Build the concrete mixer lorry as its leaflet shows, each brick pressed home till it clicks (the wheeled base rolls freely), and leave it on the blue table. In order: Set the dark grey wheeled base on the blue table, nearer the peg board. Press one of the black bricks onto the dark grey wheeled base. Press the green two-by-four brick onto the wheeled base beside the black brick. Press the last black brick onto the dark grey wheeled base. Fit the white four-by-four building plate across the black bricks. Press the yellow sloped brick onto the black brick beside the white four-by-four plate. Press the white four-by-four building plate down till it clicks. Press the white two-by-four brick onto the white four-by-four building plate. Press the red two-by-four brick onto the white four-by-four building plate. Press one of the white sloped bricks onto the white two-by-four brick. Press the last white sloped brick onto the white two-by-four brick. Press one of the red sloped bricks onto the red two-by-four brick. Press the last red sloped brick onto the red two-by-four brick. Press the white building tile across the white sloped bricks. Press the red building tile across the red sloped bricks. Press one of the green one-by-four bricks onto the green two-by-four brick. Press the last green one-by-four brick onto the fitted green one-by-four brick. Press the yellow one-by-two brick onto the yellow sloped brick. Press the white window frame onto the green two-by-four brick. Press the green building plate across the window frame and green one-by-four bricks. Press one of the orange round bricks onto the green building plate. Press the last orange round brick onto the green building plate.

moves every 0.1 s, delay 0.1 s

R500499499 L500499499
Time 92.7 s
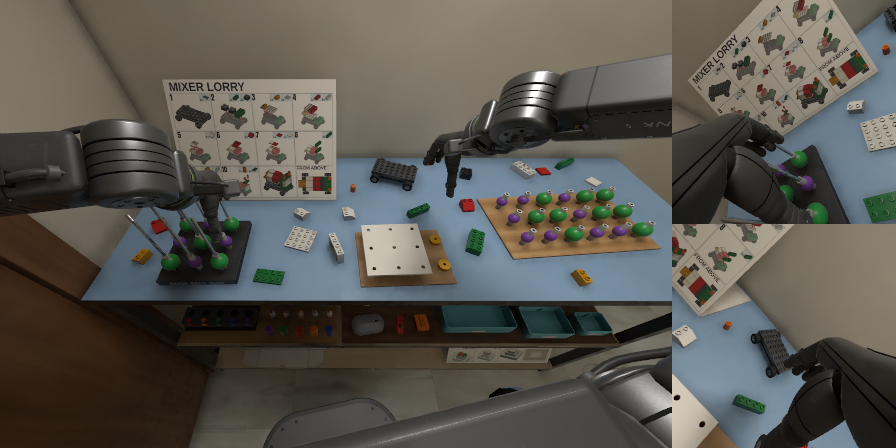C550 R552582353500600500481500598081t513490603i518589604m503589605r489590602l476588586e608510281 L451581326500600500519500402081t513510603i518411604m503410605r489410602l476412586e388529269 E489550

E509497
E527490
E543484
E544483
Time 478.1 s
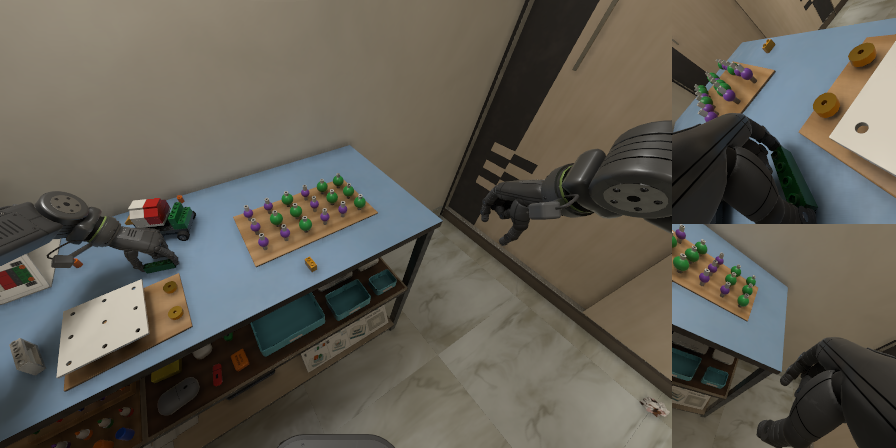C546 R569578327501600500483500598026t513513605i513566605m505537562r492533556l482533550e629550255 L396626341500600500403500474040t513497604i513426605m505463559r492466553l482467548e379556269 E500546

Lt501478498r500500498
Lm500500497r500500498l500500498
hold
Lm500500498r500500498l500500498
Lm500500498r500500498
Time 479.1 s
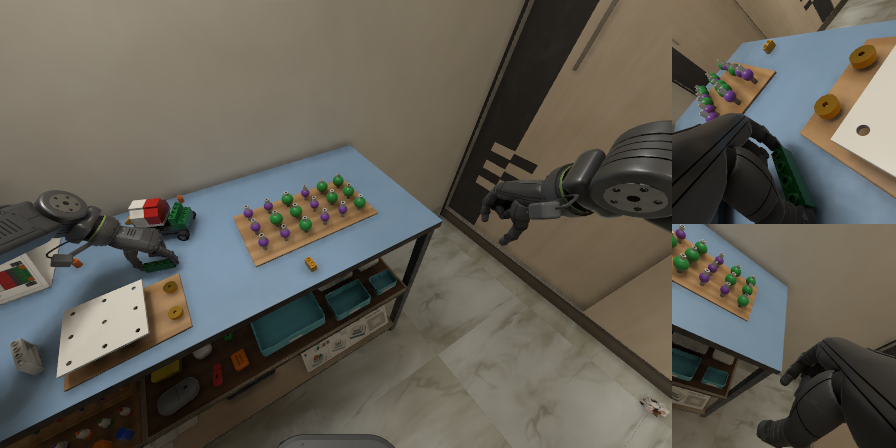C546 R569578327501600500483501598026t513513605i513566605m505537562r492533556l482533550e629550255 L396625341500600500404500474039t512496604i513426605m505463553r492466548l482467544e379556268 E500546

L501452499500482500500
L501452499500478500500r499499499l500499500
L501453499500476499500
L500454500500476499500
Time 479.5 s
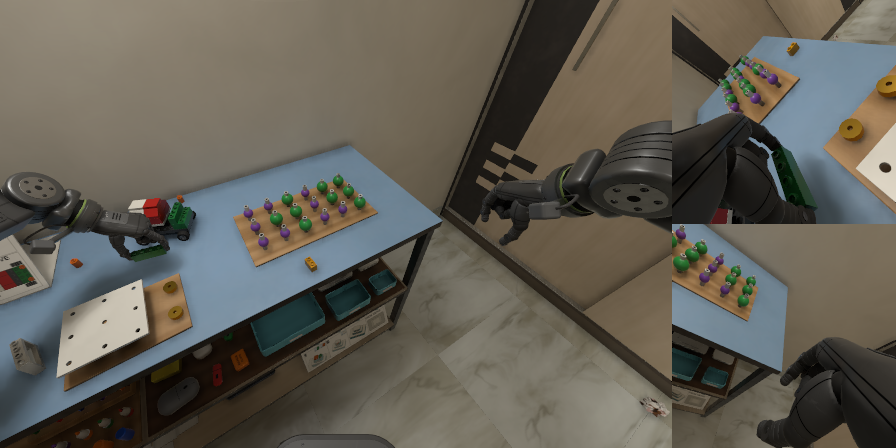C546 R569578327501600500483500598026t513513605i513566605m505537562r492533556l482533550e629550255 L396611341499600500409499459040t512496604i513426605m505462553r492465548l482466543e376552261 E500546

L500454500500476499500
L500455502500476500500
L501455506500475500500
L501460514500475500500
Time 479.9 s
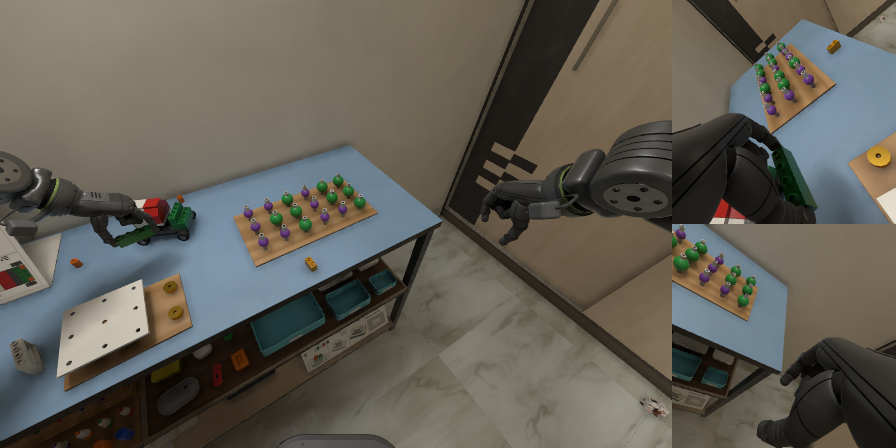C546 R569578327501600500483501598026t513513605i513566605m505537562r492533556l482533550e629550255 L396597341500600500423500436040t512496604i513426605m505462553r491464547l482465543e374550255 E500546

L502466523500475500500e504488511
L502475532500476500500e506487519
L502483538500476500500e509486526
L502491542501476500500t502478499e511488530
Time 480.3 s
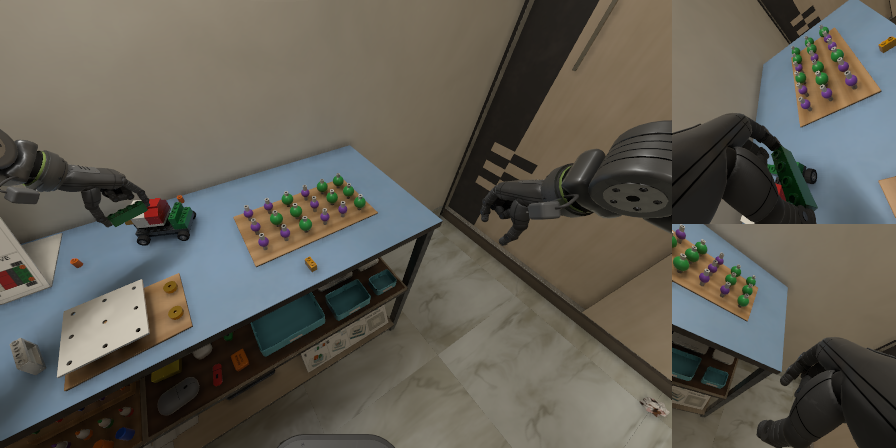C546 R569578327501600500483500598026t513513605i513566605m505537562r492533556l482533550e629550255 L396586347500600499442499418040t512496604i513426605m505462553r491464547l482465543e375547256 E500546

L502497543501475500500e513490532
L503503543501475500500e515490534
L503510541501475501500
L502519537501475501500
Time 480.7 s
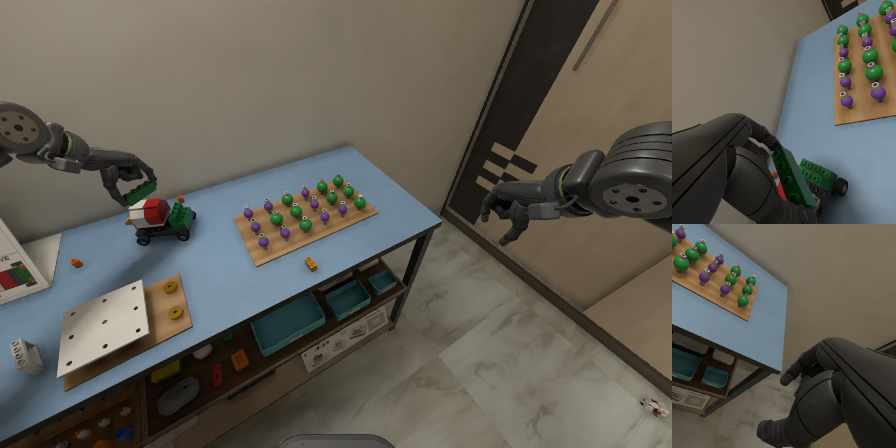C546 R569578327501600500483500598026t513513605i513566605m505537562r492533556l482533550e629550255 L397584360501600499466499406040t513497605i513426605m505462553r491464547l482465543e378544266 E500546

L502528531501475501500
L501535523501476501500
L501538514501477500500
L500537507501479500500
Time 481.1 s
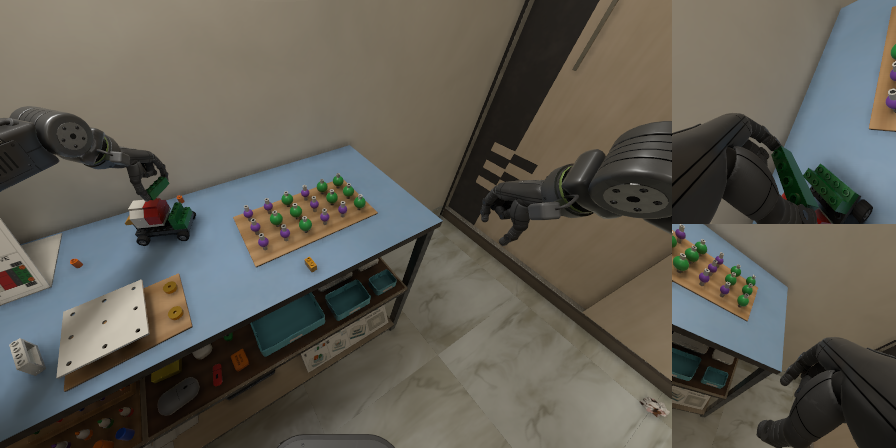C546 R569578327501600500483500598026t513513605i513566605m505537562r492533556l482533550e629550255 L397592371500600499492499400040t513497605i513426605m505462553r491464547l482465543e383543274 E500546

L500532503500482500500
L500524500500487501500
hold
hold
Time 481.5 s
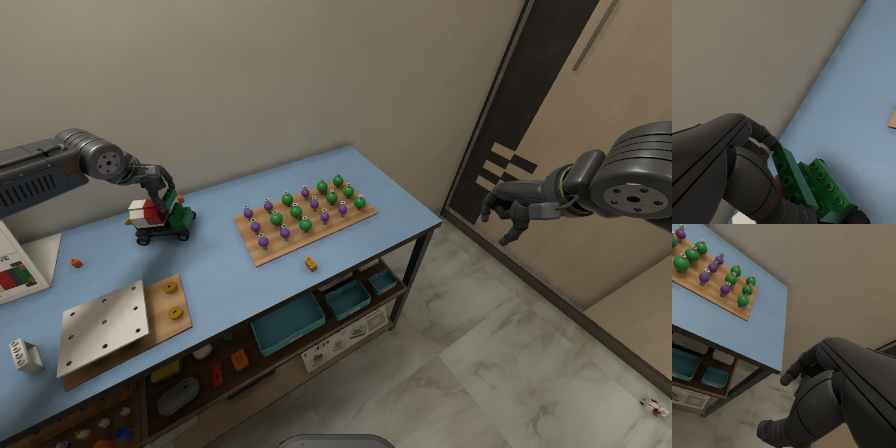C546 R569578327501600500483500598026t513513605i513566605m505537562r492533556l482533550e629550255 L397602373501600499512499401040t513497605i513426605m505462553r491464547l482465543e384545277 E500546

L501502499
hold
hold
hold
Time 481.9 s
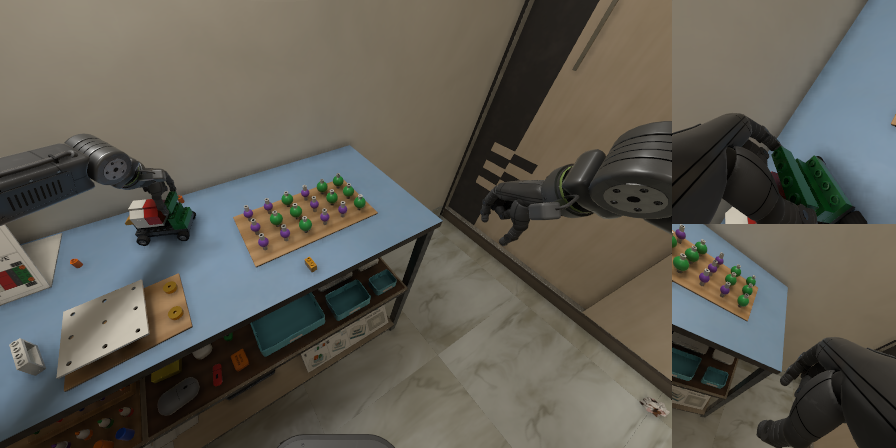C546 R569578327501600500483500598026t513513605i513566605m505537562r492533556l482533550e629550255 L398604373500600499515499401040t513497605i513426605m505462553r491464547l482465543e385546278 E500546

L499502499500499500500
L497505499500498501500
L497507500
L498507500
L500506499
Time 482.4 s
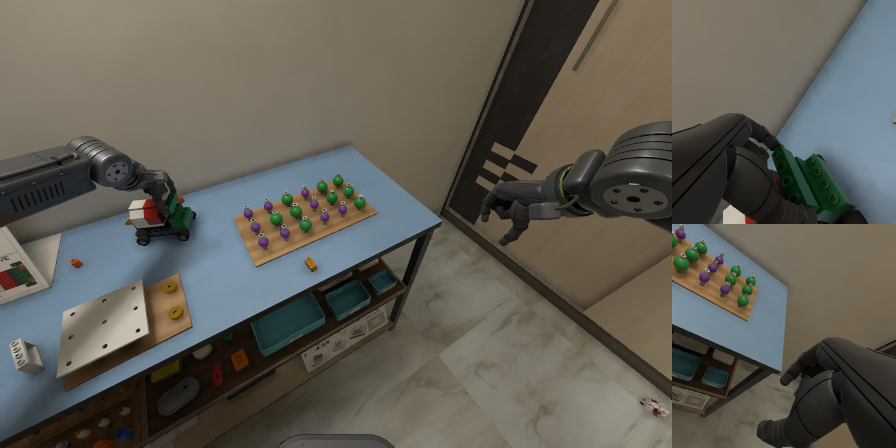C546 R569578327501600500483500598026t513513605i513566605m505537562r492533556l482533550e629550255 L397605373499600499516499401040t513497605i513426605m505462553r491464547l482465543e385546278 E500546

L500506499
L501506499
L500506499e503498505
Le502497502
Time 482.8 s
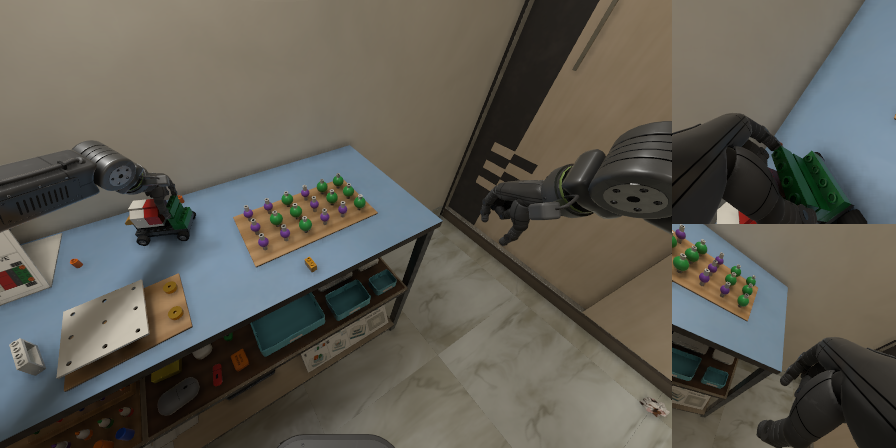C546 R569578327501600500483500598026t513513605i513566605m505537562r492533556l482533550e629550255 L397607373499600499517499401040t513497605i513426605m505462553r491464547l482465543e385547279 E500546

hold
L499503499499500500500
hold
hold
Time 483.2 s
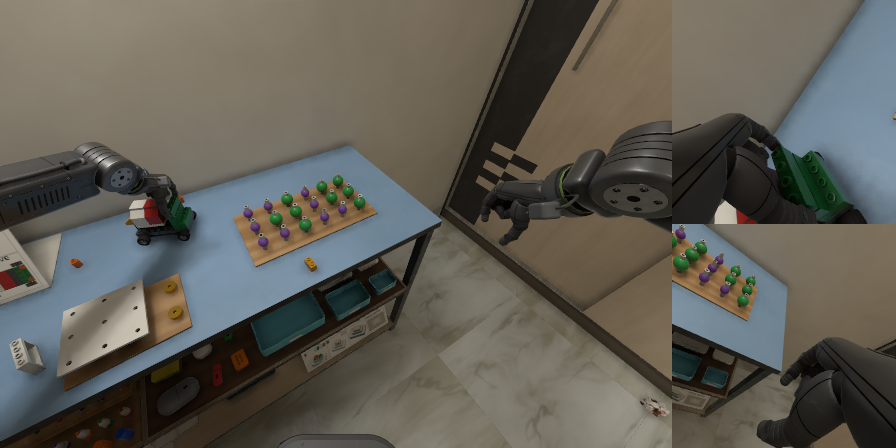C546 R569578327500600500483500598026t513513605i513566605m505537562r492533556l482533550e628550255 L397608374499600499517499401040t513497605i513426605m505462553r491464547l482465543e385546279 E500546

hold
hold
Lt502474497i502525497
L500504499t502467494i502532494
L500505499t503466494i503533494
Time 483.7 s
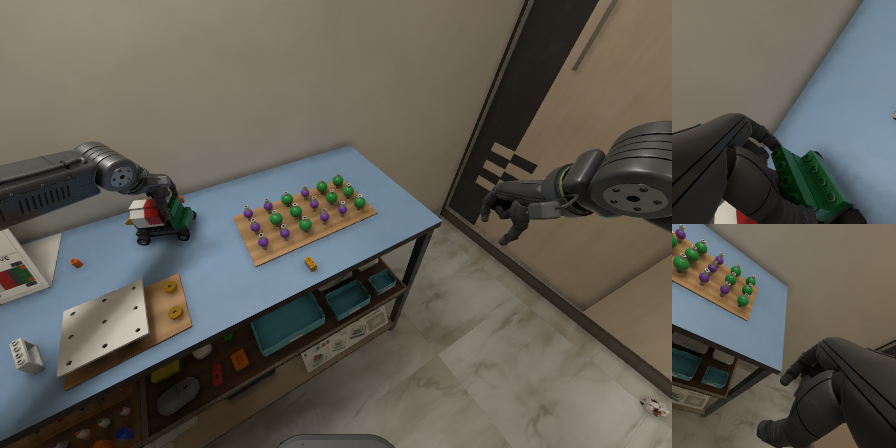C546 R569578327500600500483500598026t513513605i513566605m505537562r492533556l482533550e628550255 L397608374499600499516499401040t513496605i513426605m505462553r491464547l482465543e385546280 E500546

L500507499
L499508499t503466494
L499510499i503534493
hold
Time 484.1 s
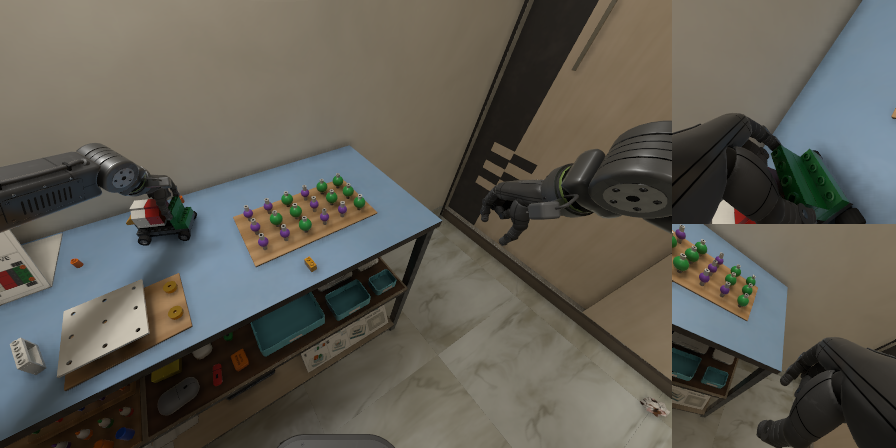C546 R568578327500600500483500598026t513513605i513566605m505537562r492533556l482533550e628550255 L397609374499600499517499401039t513496604i513426605m505462553r491464547l482465543e385546280 E500546

hold
hold
L498507499
hold
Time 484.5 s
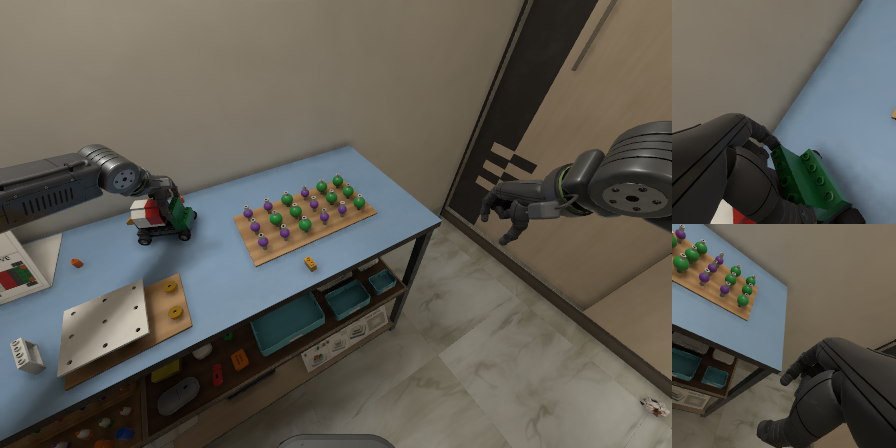C546 R568578327500600500483500598026t513513605i513566605m505537562r492533556l482533550e628550256 L397609374499600499517499401039t513496604i513426605m505462553r491464547l482465543e385546280 E500546

hold
hold
L498503498t502475497i502524497
L498500498t500493500i500507500
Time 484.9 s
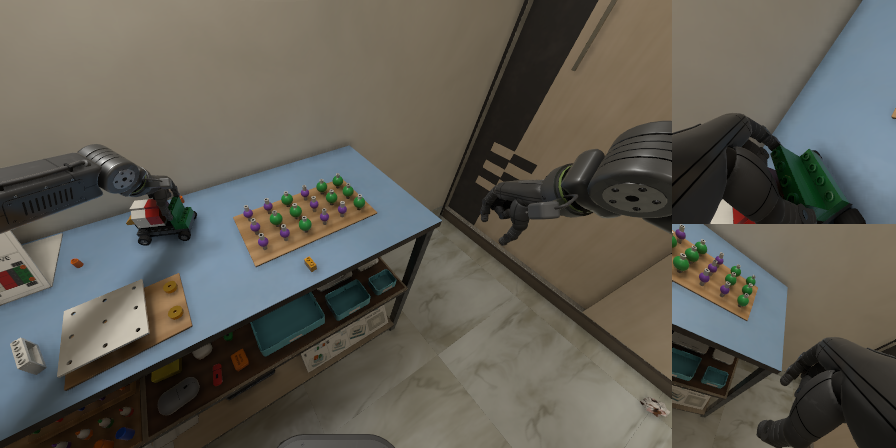C546 R568578327500600500483500598026t513513605i513566605m505537562r492533556l482533550e628550256 L397609374499600499517499401039t513496604i513426605m505462553r491464547l482465543e385546280 E500546

L498499499t500501500i500499500
Lt500502500i500499500
Lt500502500i500498500
L500496498t500501500i500498500
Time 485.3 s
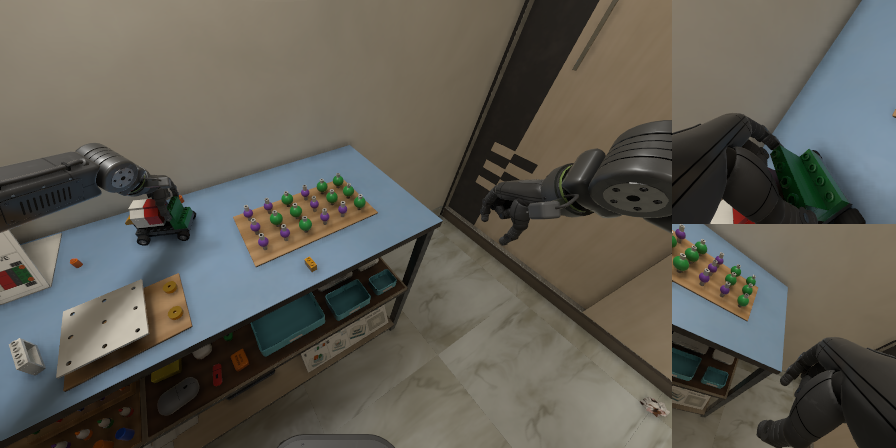C546 R569578327501600500483501598026t513513605i513566605m505537562r492533556l482533550e628550255 L397609373499600498517499401043t513499604i513424605m505462553r491464547l482465543e385546279 E500546

L500488498t500505500i500494500m500501502r500500501l500500501
L503479498t500506500i500493500m500501505r500500503l500502502
L513470494500498500500r500501503l501503503
L528465489500496500500m500500505r500502505l500501503
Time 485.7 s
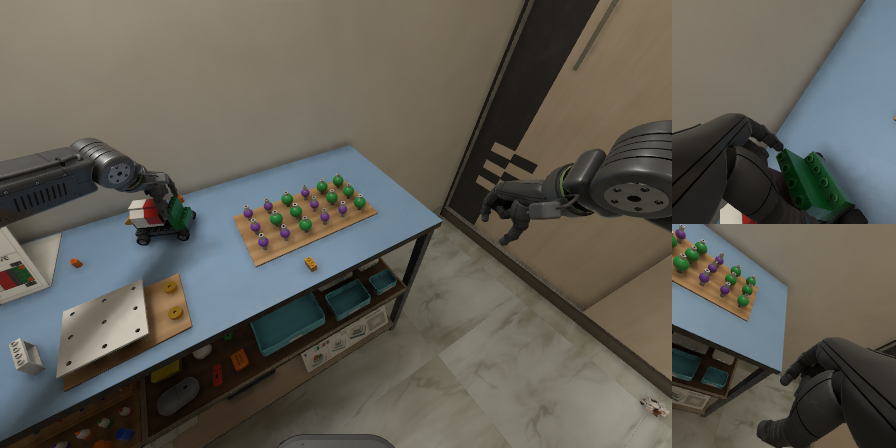C546 R569578327501600500483500598026t513513605i513566605m505537562r492533556l482533550e629550255 L397605373499600499517499401051t512504604i513418605m505463556r491464549l482466544e385545279 E500546

L545470484500494500500m500500505r500500503l500500502
L559479479500492500500r500500503l500500502e504485502
L567490476500491500500m500500503r500500502
L571495475500491500500r500500502
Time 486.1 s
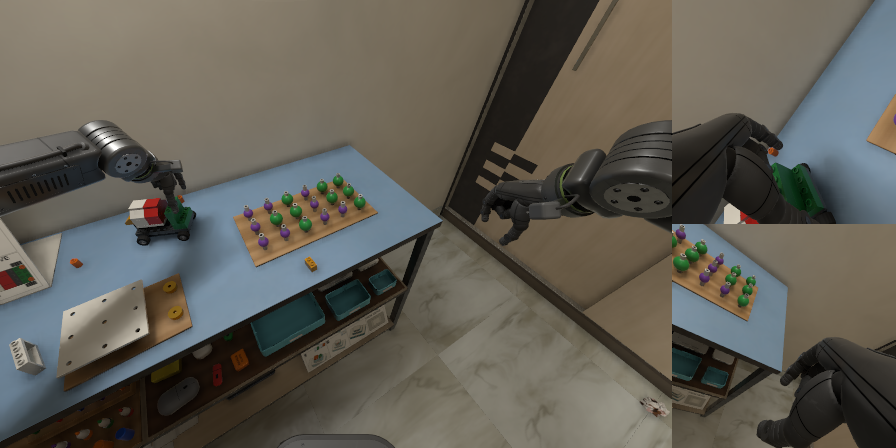C546 R569578327501600500483501598026t513513605i513566605m505537562r492533556l482533550e629550255 L411596369499600499523499403053t513505604i513416605m505463561r491465553l482467547e385542278 E500546

L572498474500491499500l501500501
L573499474500491499500r500500501l501500501e522489525
L573500473500490499500l500500501e528486529
L573500473500490500500l500500502e536477532
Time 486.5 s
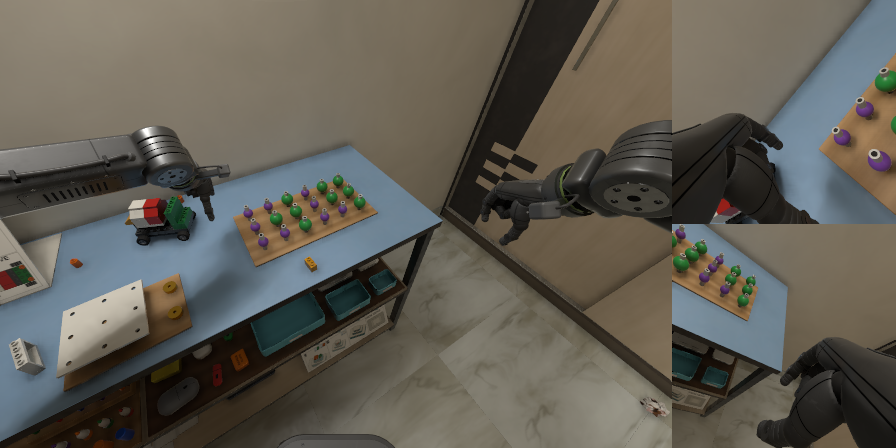C546 R569578327501600500483501598026t513513605i513566605m505537562r492533556l482533550e628550255 L433596361500600499533499406053t513505604i513416605m505463562r491466555l482467549e389538282 E500546

L573500473500490500500r500501501e547467534
L572499474500491500500e557458533
L571500474500491500500e567454530
L570502473500491500500e574456526
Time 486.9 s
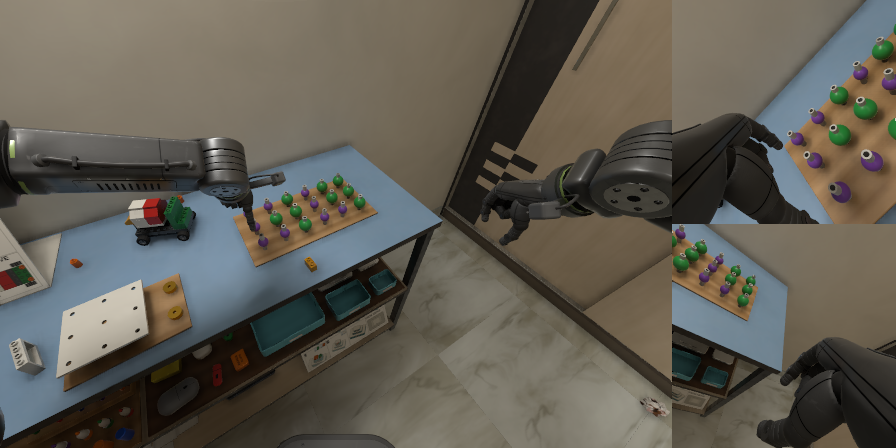C546 R569578327501600500483501598026t513513605i513566605m505537562r492533556l482533550e628550255 L456596353500600499542500409053t513505604i513416605m505463562r492466556l482467550e401530292 E500546

L569508474500490500500e580464523
L566516475500490500500e581476521
L556530479500490500500e575493520
L543542484500491500500e562511520
